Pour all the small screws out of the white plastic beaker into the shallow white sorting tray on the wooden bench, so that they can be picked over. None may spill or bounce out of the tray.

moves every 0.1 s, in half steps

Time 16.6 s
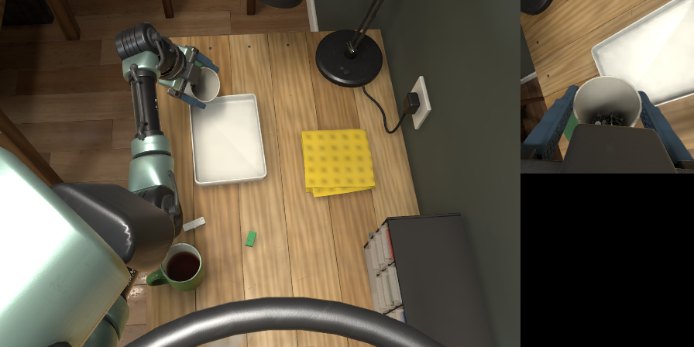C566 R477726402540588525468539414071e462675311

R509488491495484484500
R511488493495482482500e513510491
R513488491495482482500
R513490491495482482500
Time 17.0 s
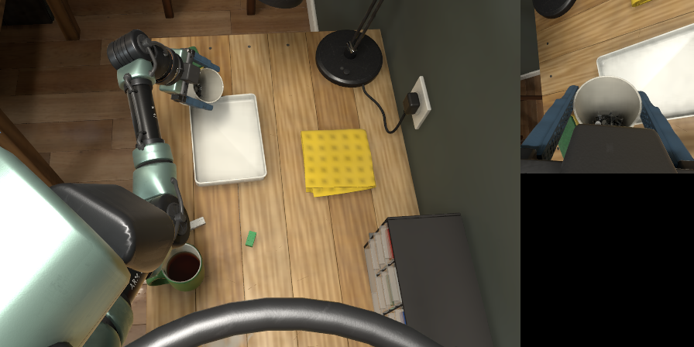C566 R480724400549583528486539409071e464678309

R511490491495480480500
R511492491493478478500
R511494493493478478500
R513494493493478478500
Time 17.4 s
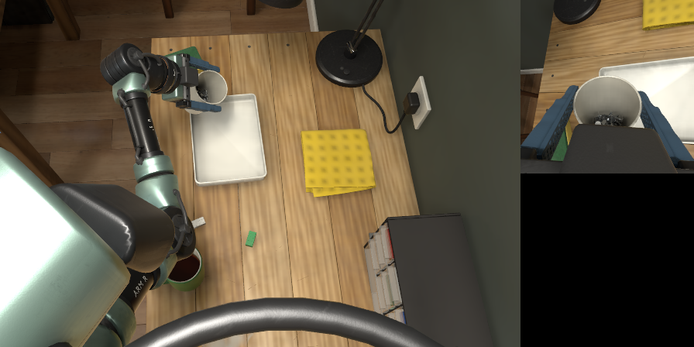C566 R482722398557575533508535407071e466681305

R511496491493476478500
R513496491495478478500
R513498491495478478500
R513496493493478478500
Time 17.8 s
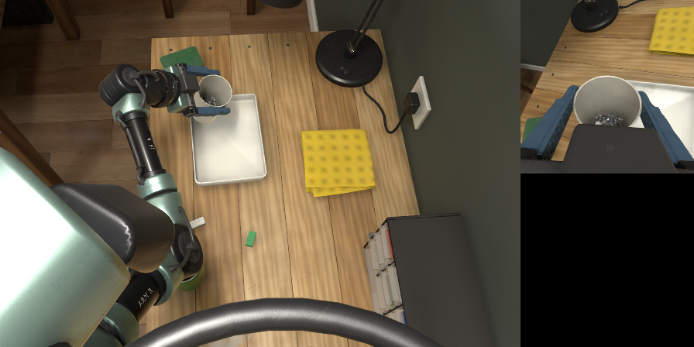C566 R485721396563566541530527409071e469686300

R511496493493480480500
R509498493495482482500
R509500491495482482500e516512475
R509502493495482482500
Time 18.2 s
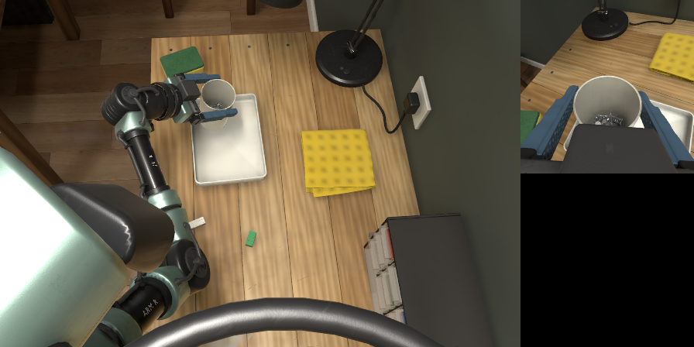C566 R487721394566559547545519413071e472689294

R508504495495486484500
R506506494497488488500
R504504494497488490500
R504504494497490490500
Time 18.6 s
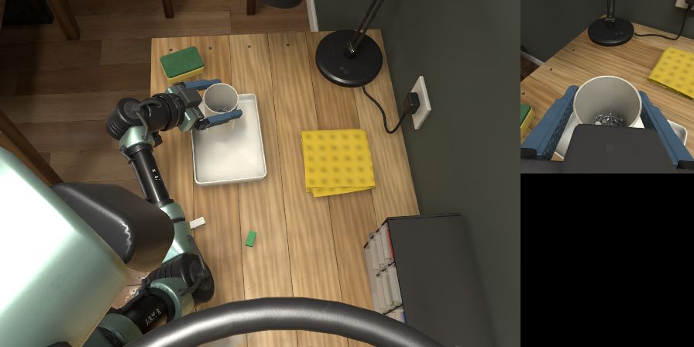C566 R488722393567553552556511418071e473691290

R504506496499492492500
R504508496498494494500
R504506496
R502508496
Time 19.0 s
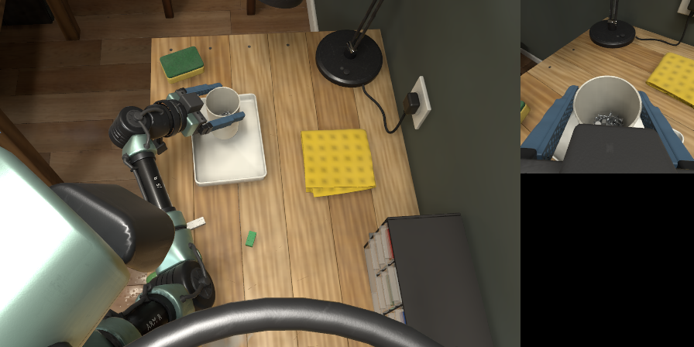C566 R489723392567551555560507420071e474693287

R500508498500500500500
R500508498
R500508498
R500508498
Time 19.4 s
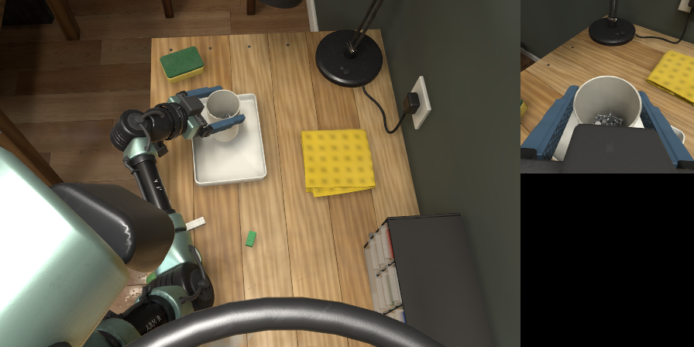C566 R489726392567551555560507420071e473693287

R500506498
R500506498
hold
R500504500
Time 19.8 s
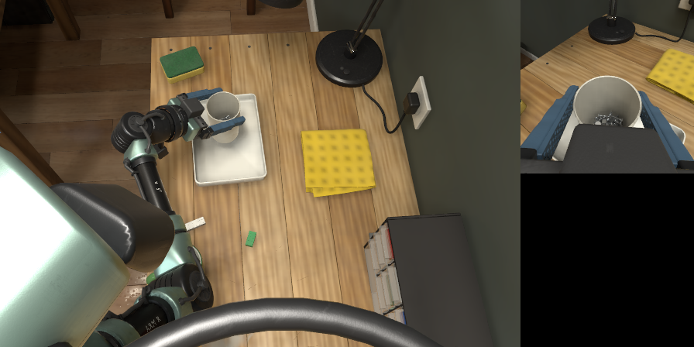C566 R489727392567551555560507420071e473694286

hold
hold
hold
R498504500
R498508500
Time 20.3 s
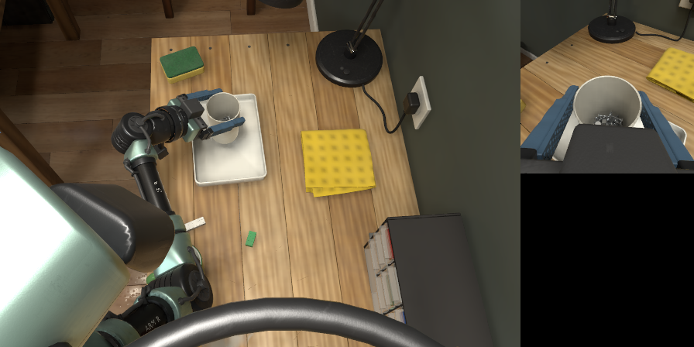C566 R489728392567551554560507420071e473694286

R500510500
R500510500
R500512500
R500514500
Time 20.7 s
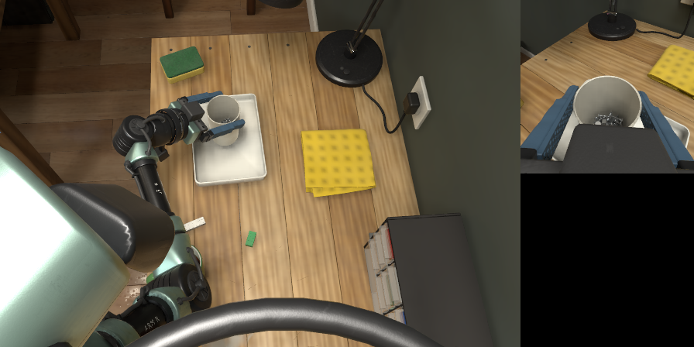C566 R489730392567551555560507420071e472694286

R500514500
R500512502
R500510500
R500506500
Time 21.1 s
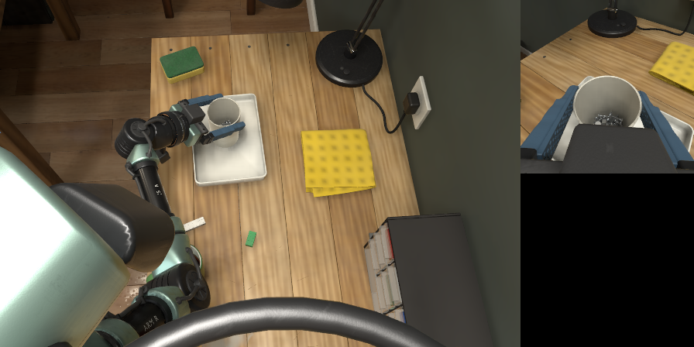C566 R489733392567551555560507420071e472694286

R500504498
R500502500500500498514
hold
hold
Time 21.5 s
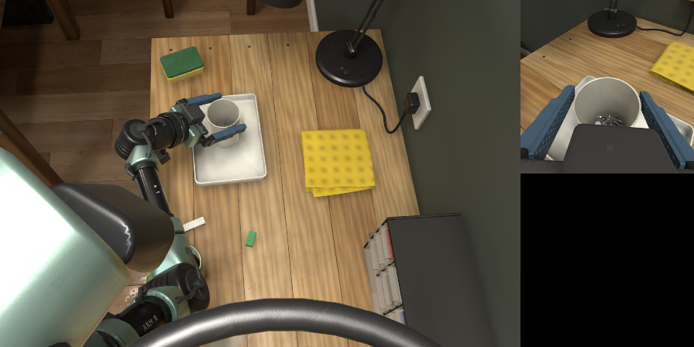C566 R489733392567550555560507420080e472694286

hold
hold
hold
hold
R500504498
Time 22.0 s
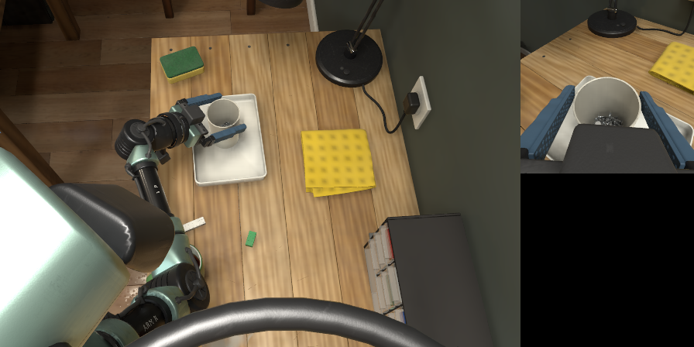C566 R489734392567550555560507420080e472694286

R500510498498500500500
R500514500
R498516500498498498500
R498520498
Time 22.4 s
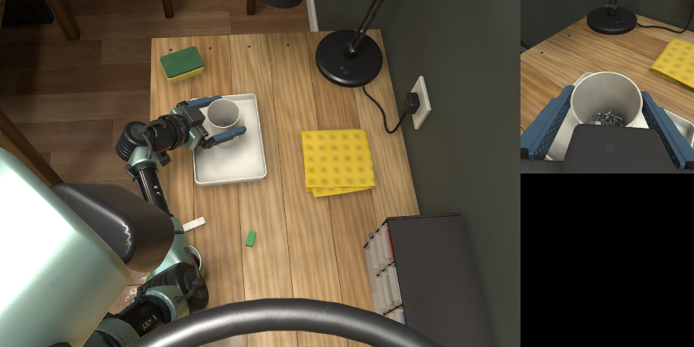C566 R489736392567550554560505420080e471694287

R498524496498500498500
R498522498496500498500
R498520500496500498500
R498520500498500498500
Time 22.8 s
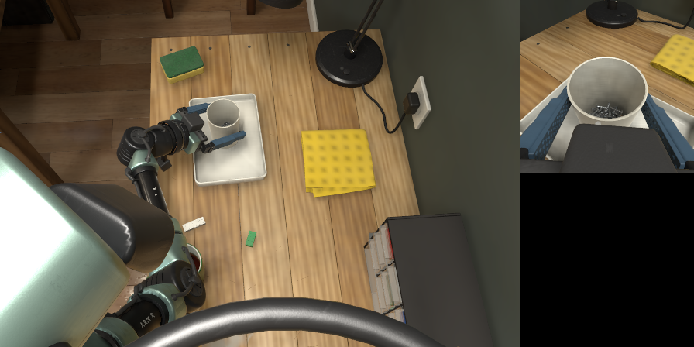C566 R489741391568550553560502420080e470694287

R498520500498500498500
R500520500498500498500
R502518500498500498500
R500516500498500498500
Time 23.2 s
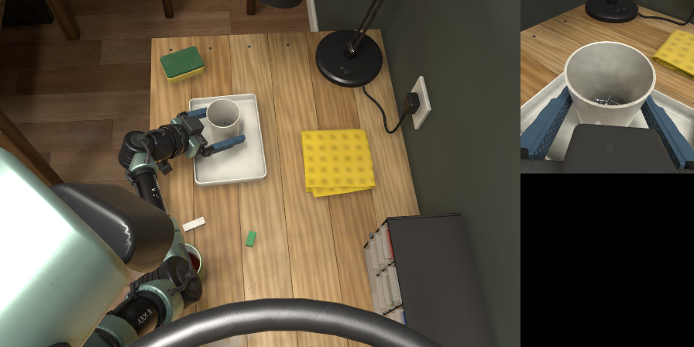C566 R489746391569550553560500420080e468694289

R500512500
R500508500
R500502500
hold
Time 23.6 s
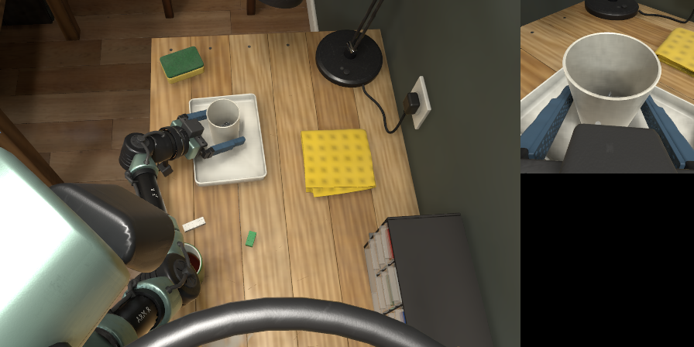C566 R489747391569549552560500420080e468693290

hold
hold
R500500500500500500460
R500500500500500500460
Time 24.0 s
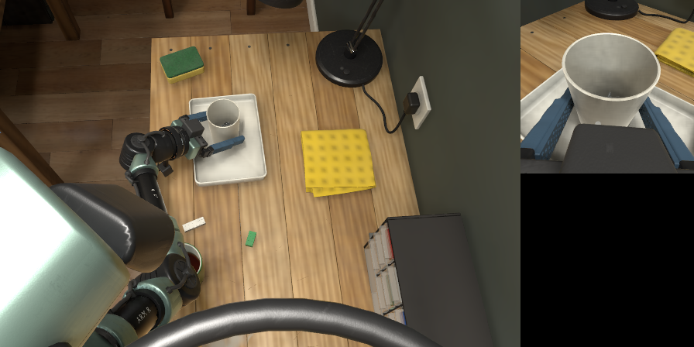C566 R489747391569549552560500420067e468693290

R500500500500500500460
R500500500500500500490
R500500500500500500490
R500500500500500500490
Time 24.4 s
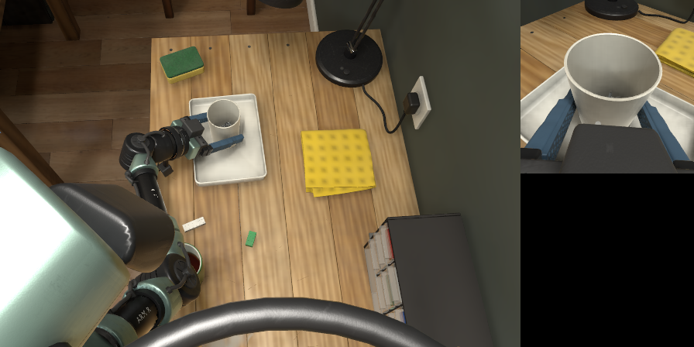C566 R489747391570549552560499420066e468693290

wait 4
R498496500
R498492500
R500486502e508496505
R500482504
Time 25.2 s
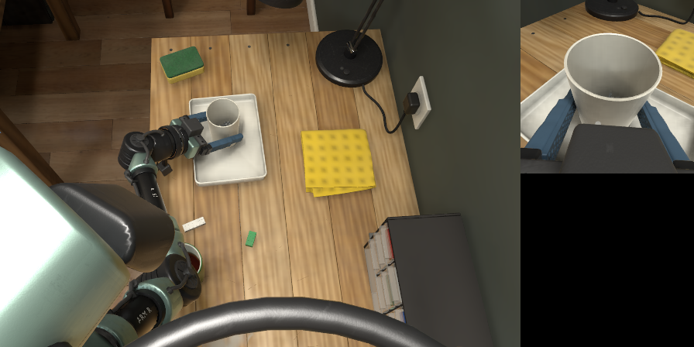C566 R489746391569550552560500420066e469693290

R498478504
R496478504
R498478504
R498480504
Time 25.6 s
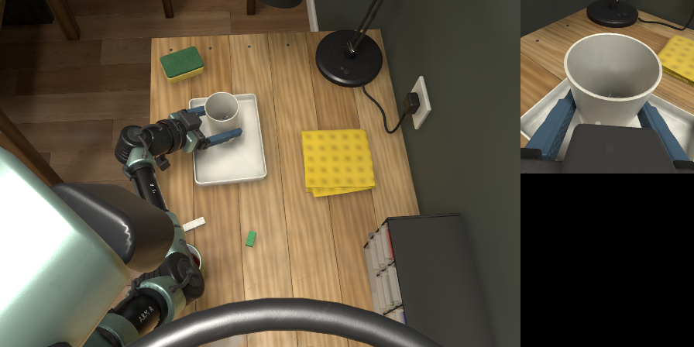C566 R488741392569550552560500420066e470693290

R498482504
R498482502
R500482502
R500486500
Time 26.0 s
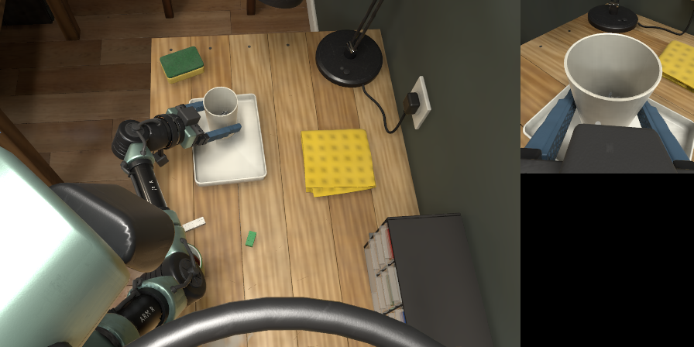C566 R488738393569550552560500420066e470692290

hold
hold
hold
R498500500500502502500
